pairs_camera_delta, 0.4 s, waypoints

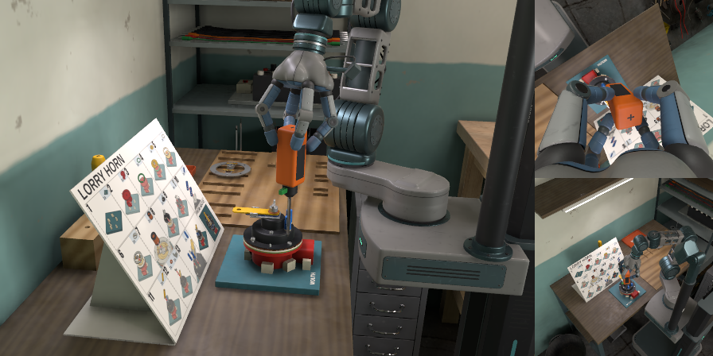R 46 -69 998, -17 98 8, -97 -16 -18, 49, tips 0 -34 156, 35 0 157, 0 34 157, -34 0 157. Base. Camera 582, 2 -93 -36

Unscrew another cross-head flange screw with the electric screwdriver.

position x=+3 y=-1 z=+2 rotation rx=+0.0 ry=+0.1 rz=+0.0 grip=-14 thumb thumb_x=+0 thumb_y=+30 thumb_z=-15 index index_x=-46 index_y=+4 index_z=-29 middle middle_x=+0 middle_y=-46 middle_z=-29 ring ring_x=+46 ring_y=+0 ring_z=-29 | base forward=+0 left=+0 turn_left=+0.0
